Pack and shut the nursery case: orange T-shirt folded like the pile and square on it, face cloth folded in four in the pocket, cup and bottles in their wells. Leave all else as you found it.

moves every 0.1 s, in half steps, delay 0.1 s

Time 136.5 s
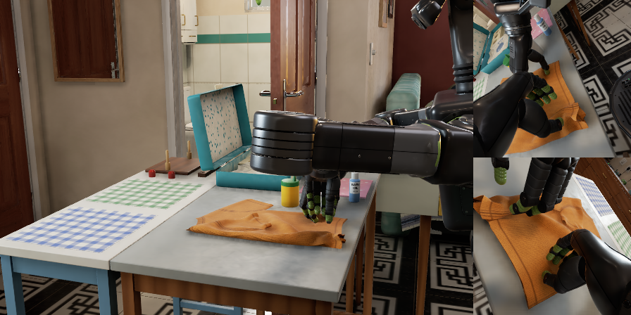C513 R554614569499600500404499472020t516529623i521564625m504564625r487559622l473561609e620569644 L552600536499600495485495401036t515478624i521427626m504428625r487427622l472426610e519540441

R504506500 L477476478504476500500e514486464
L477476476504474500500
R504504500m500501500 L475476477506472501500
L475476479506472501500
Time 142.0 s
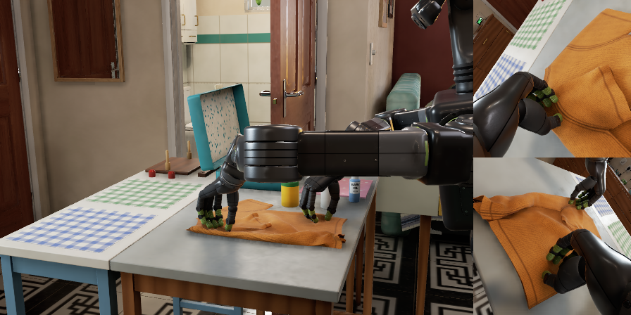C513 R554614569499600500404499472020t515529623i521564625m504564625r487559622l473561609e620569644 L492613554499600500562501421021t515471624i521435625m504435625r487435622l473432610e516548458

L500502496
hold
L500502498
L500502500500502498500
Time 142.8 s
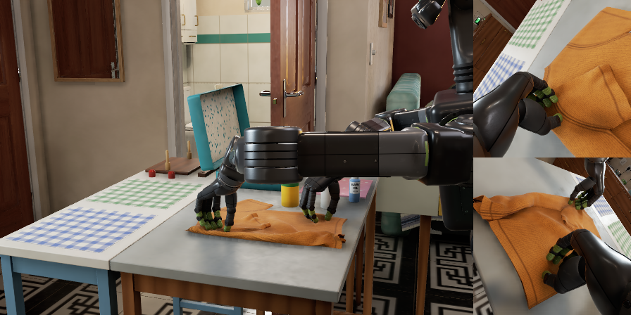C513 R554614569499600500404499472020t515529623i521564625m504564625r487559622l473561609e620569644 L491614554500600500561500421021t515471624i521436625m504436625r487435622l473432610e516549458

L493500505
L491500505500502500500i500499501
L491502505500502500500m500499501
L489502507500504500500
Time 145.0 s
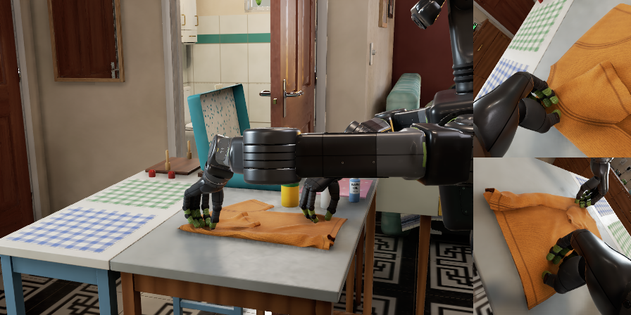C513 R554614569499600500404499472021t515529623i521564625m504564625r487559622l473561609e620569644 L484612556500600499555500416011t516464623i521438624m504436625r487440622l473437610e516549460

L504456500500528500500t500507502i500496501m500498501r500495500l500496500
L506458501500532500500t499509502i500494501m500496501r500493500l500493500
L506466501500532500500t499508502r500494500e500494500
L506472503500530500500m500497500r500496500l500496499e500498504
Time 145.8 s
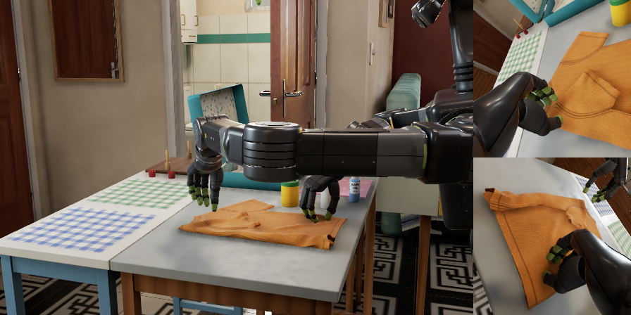C513 R554614569499600500404499472021t515529623i521564625m504565625r487559622l473561609e620568644 L487599558499600500516500401028t515475624i521432625m504432625r487431622l472429609e516548461

L520484518500530500500t500501500i500499500m500499500r500499500l500499500
L521486522500528500500
L521488524500528500500
L521490524500526500500
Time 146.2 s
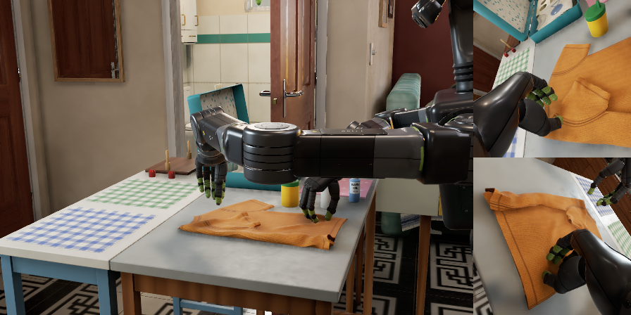C513 R554614569499600500404499472021t515529623i521564625m504565625r487559622l473561609e620568644 L490597562499600500496500400030t515475624i521431625m504431625r487430622l472428609e516550467

L521490522500526498500t500501500i500499500
L521492522500524500500
L519494522500522500500
L518496520500520500500
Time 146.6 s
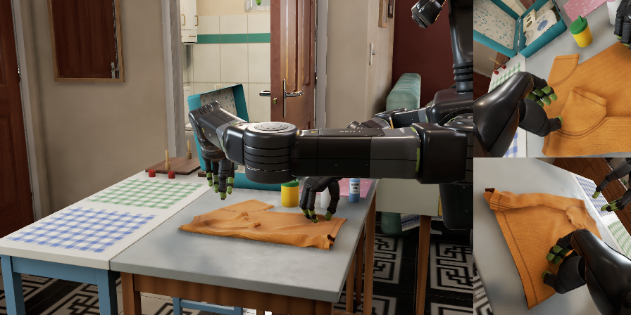C513 R554614569499600500404499472021t515529623i521564625m504565625r487559622l473561609e620568644 L494596567499600500479500402031t515476624i521430625m504431625r487430622l472428609e517551473

L518496520500518500500
L513498511
L506498503500504500500
hold
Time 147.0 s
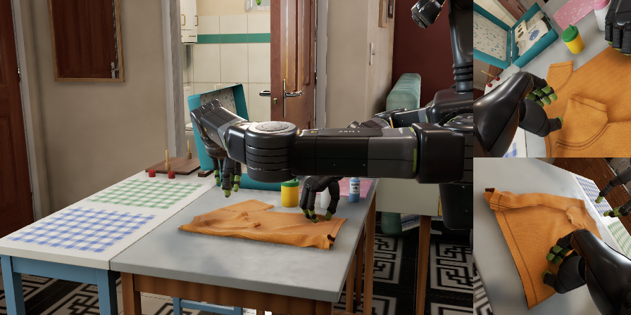C513 R554614569499600500404499472021t515529623i521564625m504565625r487559622l473561609e620568644 L497596570499600500471499404031t515476624i521430625m504431625r487430622l472428609e517552477

hold
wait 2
R502504496 B500498500
R499504490 B500495500
R496504484 L502498500 B500491500
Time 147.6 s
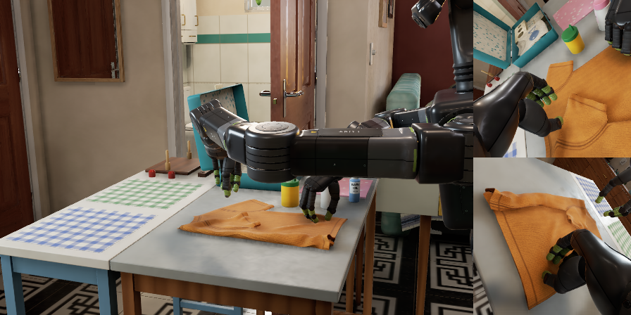C513 R554614568499600500404499472021t515529623i521564625m504565625r487559622l473561609e619569644 L497596570499600500471500404031t515476624i521430625m504431625r487430622l472428609e518552478

R494504481t500499501 Le500494500 B500489500
R493504477 B500487500
R493504475 B500486500
R491504471 B500485500
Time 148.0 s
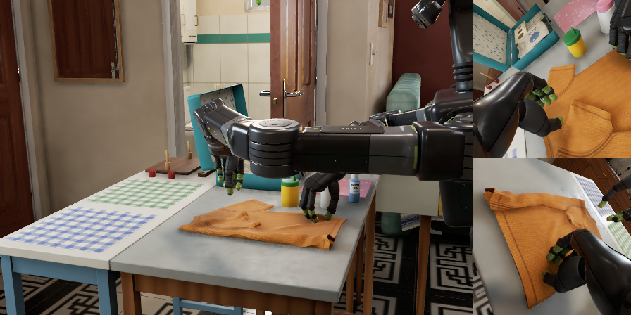C513 R554614569499600500404499472020t516530624i521564625m504565625r487559622l473561609e615570647 L499596575499600500471499404031t515476624i521430625m504431625r487430622l472428609e519551483

R491504471 B500485500
R491504471i500499500 B500484500
R491504471 B500484500
R491504473 B500485500
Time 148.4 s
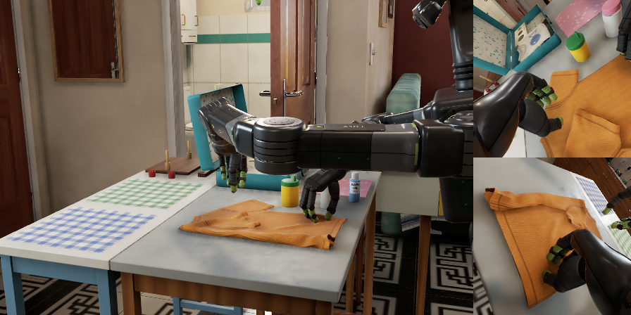C513 R554614569500600500404500472020t516530624i521564625m504565625r487559622l473561609e610572649 L501596581499600500471499404031t515476624i521430625m504431625r487430622l472428609e522551489

R493504477 B500487500
R494504479m500499500 B500489500
R496504482l500499500 B500492499
R497504488 B500494499
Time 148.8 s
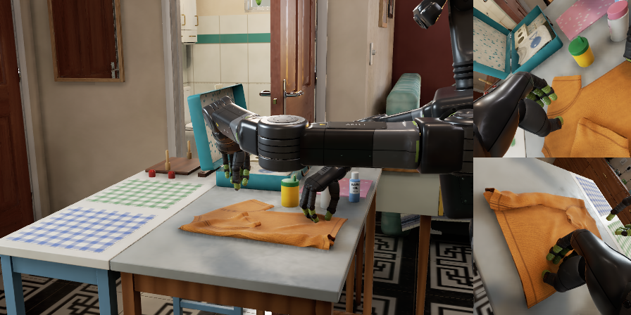C513 R554614569500600500404499472019t516530624i521564625m504564625r487559622l473561609e608574650 L503596586499600500471499404031t515476624i521430625m504431625r487430622l472428609e523551492

hold
R502504498
hold
hold
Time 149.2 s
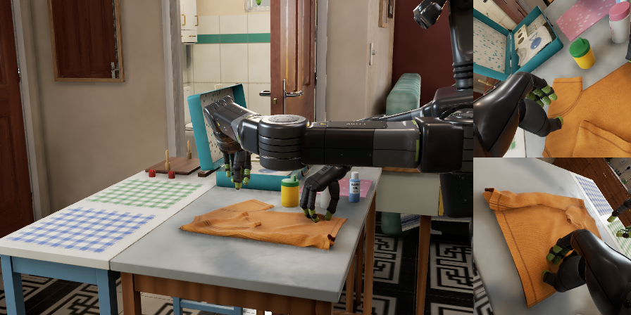C513 R554614569500600500404500472019t516530624i521564625m504564625r487559622l473560609e607574651 L503596587499600500470499404031t515476624i521430625m504431625r487430622l472428609e524551494

hold
L502498500
L505498507500504500500
L508498517500508500500
L511500525500512500500
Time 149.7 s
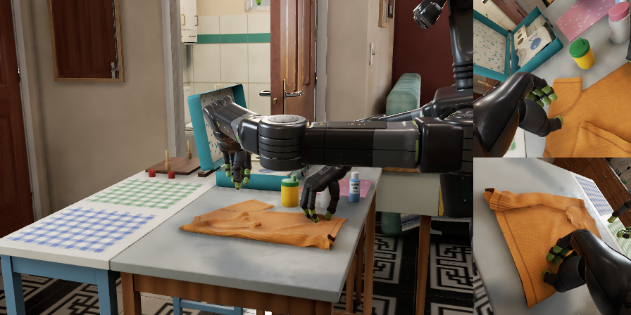C513 R554614569500600500404500472019t516530624i521564625m504564625r487559622l473560609e607574650 L504595588499600500468500405031t515476624i521430625m504431625r487430622l472428609e524551496

L511502529500514500500
L514502531500516500500
L514502531500516500500
L514504531500516500500
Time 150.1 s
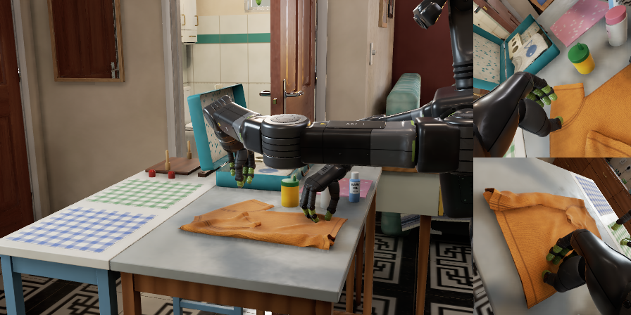C513 R554614569500600500404500472019t516530624i521564625m504564625r487559622l473560609e607574650 L506596595500600500458499409031t515476624i521430625m504431625r487430622l472428609e527552505

L511506529500518500500
L513508527500518500500
L513510527502518502500
L511514527502518502500
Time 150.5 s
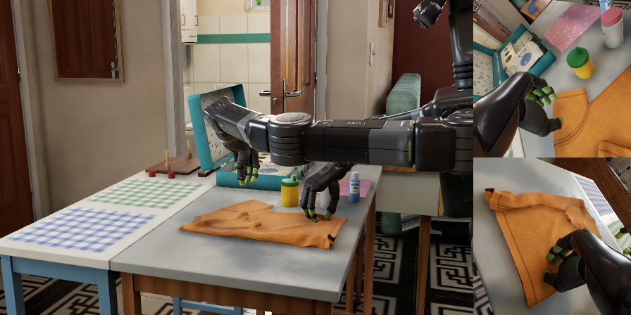C513 R554614569500600500404500472019t516530624i521564625m504564625r487559622l473560609e607574650 L508598601500600500447500415031t515476624i521430625m504431625r487430622l472428609e531553515

L507514525500518500500
L506514521500518500500
L508514517500516500500
L509518509500514500500e568492585
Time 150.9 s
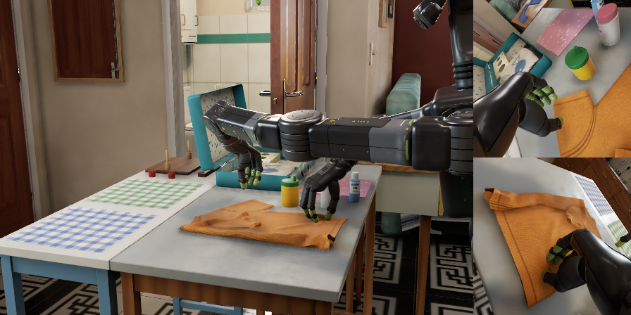C513 R555614569500600500404499472019t516530624i521564625m504564625r487559622l473560609e607574650 L509602606500600500437500422031t515476624i521430625m504431625r487430622l472428609e540553529

L510514503e563492571
L506508495e534496534
L501498494500500502500e509498509
Le500502498
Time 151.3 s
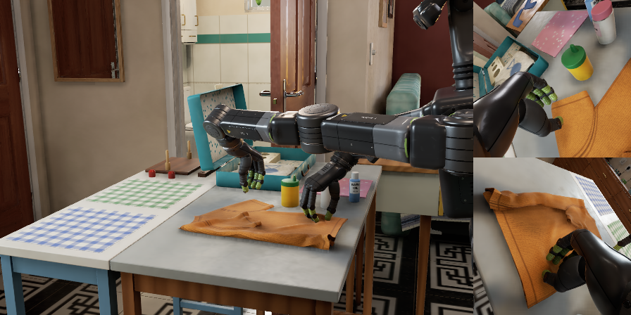C513 R555614569500600500404499472019t516530624i521564625m504564625r487559622l473560609e606574650 L510604606500600500434500425031t515476624i521430625m504431625r487430622l472428609e548552539

hold
hold
hold
L502498496
R502504498 B501499500
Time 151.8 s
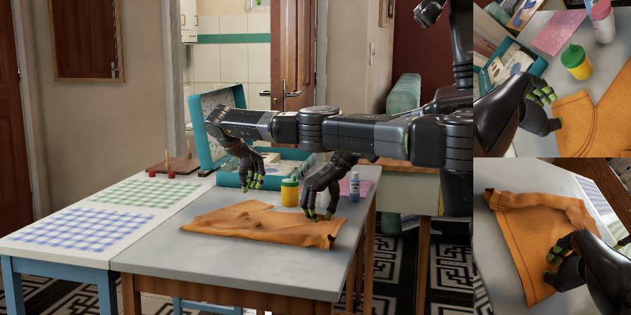C513 R555614569500600500404499472019t516530624i521563625m504564625r487559622l473560609e607574650 L510604606500600500434500425031t515476624i521430625m504431625r487430622l472428609e548552539

hold
R502506498 L502498496
Rr500499500
R504504498
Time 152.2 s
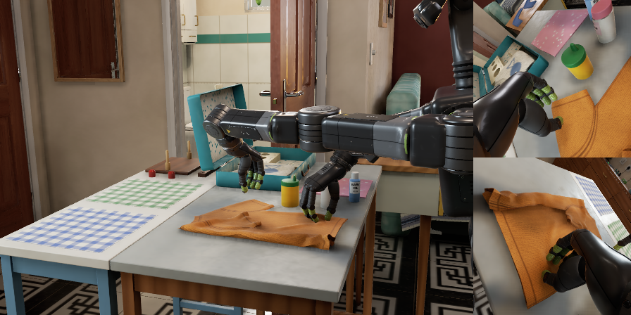C513 R554614569500600500404499472019t516530624i521563625m504564625r487559622l473560609e606574650 L510604606500600500434500425031t515476624i521430625m504431625r487430622l472428609e548552539

hold
R502504500
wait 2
R504504496
R505504491 B502497500
R506504485 B505494500
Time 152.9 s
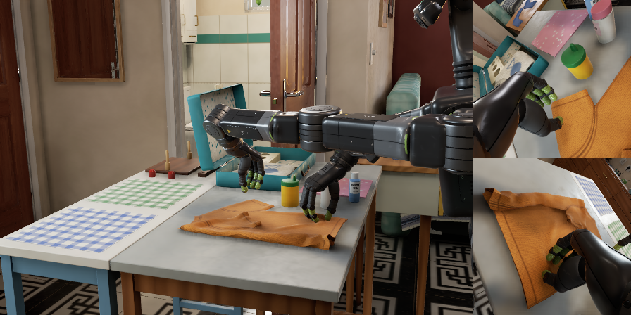C513 R555614569500600500404499472019t515530624i521563625m504564625r487558622l473560609e606574651 L510604606500600500434500425031t515476624i521430625m504431625r487430622l472428609e548552540

R508504481 B507492500
R509504477 B508490500
R509504475t499499500 B508490500
R509504475 B508490500
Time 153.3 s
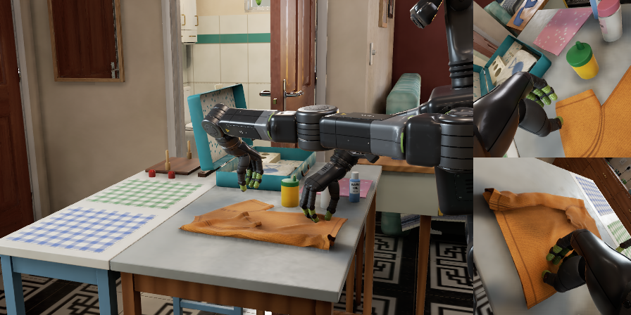C513 R554614569500600500404499472019t516530624i521563625m504564625r487558622l473560609e601575652 L509604611500600500434500425031t515476624i521430625m504431625r487430622l472428609e547552544

R508504481 B506492500
R506504485 B504495500
hold
hold
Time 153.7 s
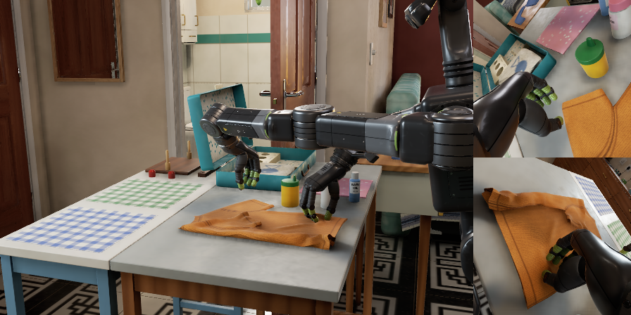C513 R554614570500600499404499472019t516530624i521563625m504564625r487558622l473560609e598576653 L508604614500600500434500425031t515476624i521430625m504431625r487430622l472428609e546552547

hold
hold
hold
hold
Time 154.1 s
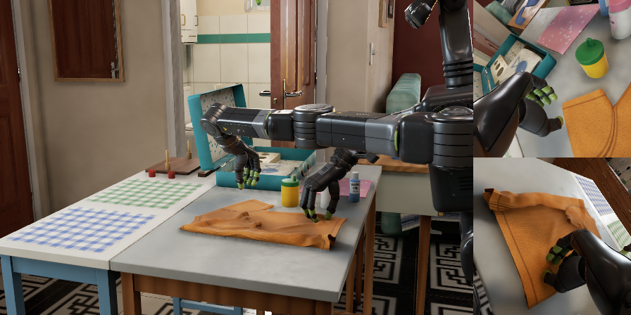C513 R554614569499600500404499472019t515530623i521563625m504564625r487558622l473560609e598576653 L508604614499600500434500425031t515476624i521430625m504431625r487430622l472428609e546552547

hold
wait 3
L501500494500502500500e457504455
L506502485e424502414
Rt500498501 L511508473502504498500e425502410
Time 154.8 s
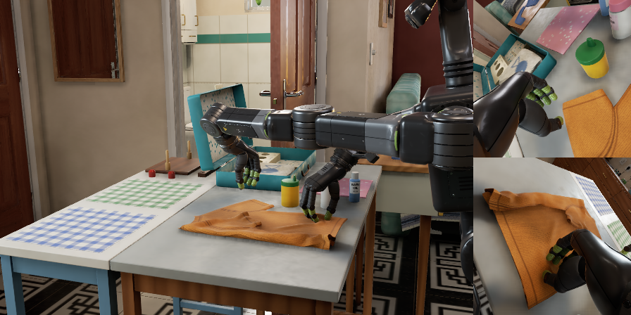C513 R554614569499600500404499472019t515530623i521564625m504564625r487558622l473560609e598576653 L508604615499600501434500425031t515476624i521430625m504431625r487430622l472428609e544552545

L513504472504504498500e452506435
L511506477504504498500
L508506481502504498500
L508510483
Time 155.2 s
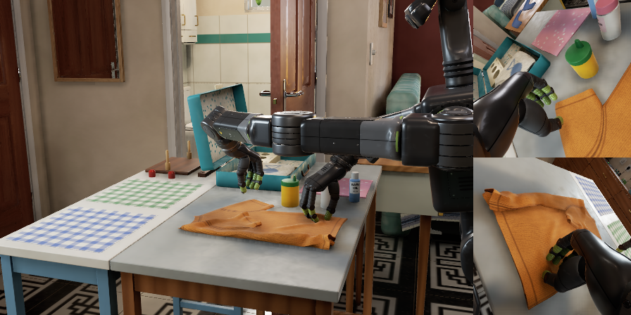C513 R554614569500600500404499472019t515530624i521563625m504564625r487558622l473560609e598576653 L510606610500600502432502427031t515476624i521430625m504431625r487430622l472428609e531553528

L508512485502502498500
L507514489
L504512496
L502514500
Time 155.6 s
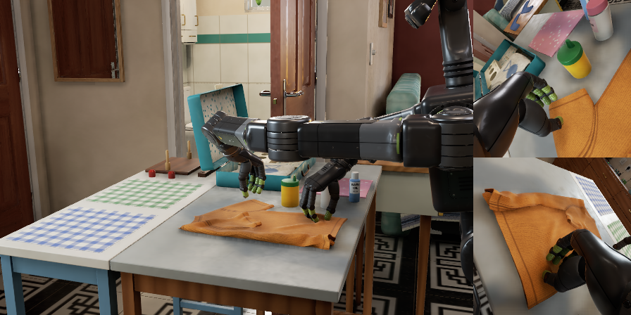C513 R554614569500600500404499472019t515530624i521563625m504564625r487558622l473560609e598576653 L511608608502600502431503428031t515476624i521430625m504431625r487430622l472428609e530555525

L502514500
L502516498
L502514498
hold
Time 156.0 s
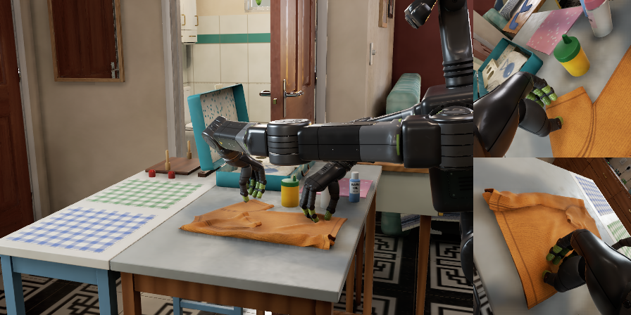C513 R554614569500600500404499472019t515530624i521563625m504564625r487558622l473560609e598576653 L511612608502600502431503428031t515476624i521430625m504431625r487430622l472428609e530557526

hold
hold
L502500498
L502506498
L502512498
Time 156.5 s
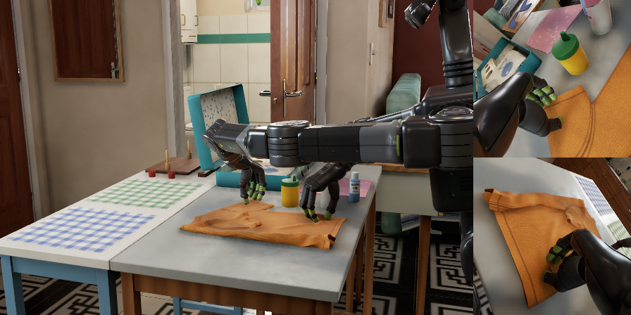C513 R554614569500600500404499472019t515530624i521563625m504564625r487558622l473560609e598576653 L511613608502600503431503428031t515476624i521430625m504431625r487430622l472428609e530558526

L502510498
L502508498
Lm500499500
Lt501500500
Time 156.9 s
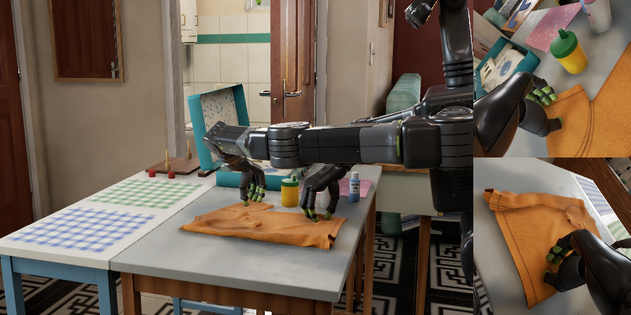C513 R554614569499600500404499472019t515530624i521563625m504564625r487558622l473560609e598576653 L511614608501600503431503428031t514476624i521430625m504431625r487430622l472428609e531559526

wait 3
L500506498t501499500i500501500m500501500r500503500l500503500
L500506496t501494499i500503499r500506500l500506500
Lt501490498i500505499m500503499r500505500
L499504494t501489498i500506499
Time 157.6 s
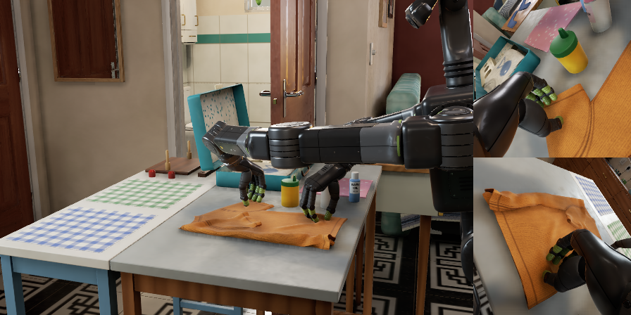C513 R554614569500600500404499472019t515530624i521563625m504564625r487558622l473560609e598576653 L511614608501600503431503428028t515474624i521431625m504431625r487434622l472432609e531559526

L500504496m500503499r500501500
L499504494t500495499i500503500r500502500l500502500
L499504494t500496499i500503500m500502500
L497504494m500502501r500502500l500502500
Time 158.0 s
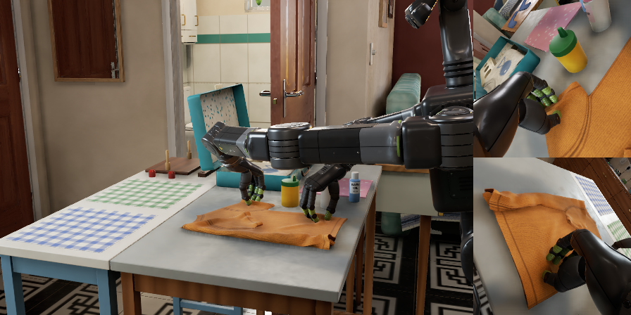C513 R554614569500600500404499472019t515530624i521563625m504564625r487558622l473560609e598576653 L511615607502600503431503428015t516465622i521436624m504434624r487436622l472434609e530559526

L497506494i500503500r500502500l500502500
L497506494t500498500m500502500r500502500
L495506493t500498500i499503500m500502500r500502500l500502500
Ri500499500 Lt500498500m500502500r500502500
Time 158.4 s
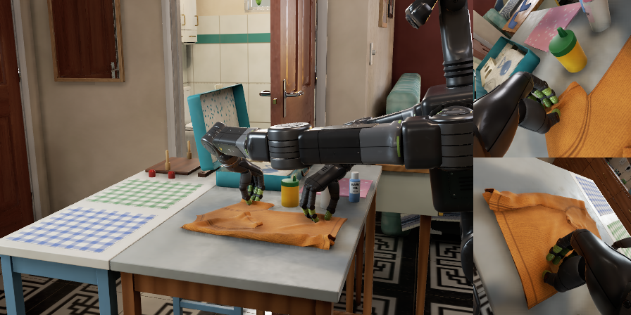C513 R554614569499600500404499472019t515530624i521563625m504564625r487558622l473560609e598576653 L510615607502600503431504428010t516462622i521438624m504436624r487439622l472437609e530559526

L497506492t500498500i500503499m500502500r500502500l500502500
Lt500498500m500502500r500502500
Lt500498500i500503500r500502500l500502500
Rt500499500 Lt500498500i500502500m500502500
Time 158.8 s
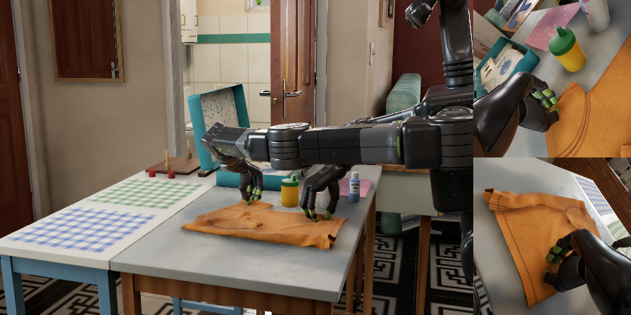C513 R554614569499600500404499472018t515530624i521563625m504564625r487558622l473560609e598576653 L510615607502600503431504428006t516461622i521440624m504438624r487441622l472439609e530559526

Lt500497499
L500498498500500500500i500503499m500502500r500502500l501502500
L500502496t500497499
L499504494498500502500
L499504494
